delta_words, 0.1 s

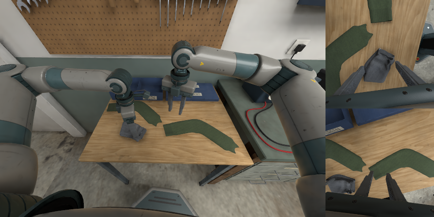R 63 394 363, 0 100 0, 90 0 -43, 42. L -147 466 323, 0 100 -1, 26 -1 -97, 103. Base. Head 6 46. Camera 536, 0 73 69, 100 0 0

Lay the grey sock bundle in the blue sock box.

R right 0 L left 7 away 3 cw 11 open 11 B500500500
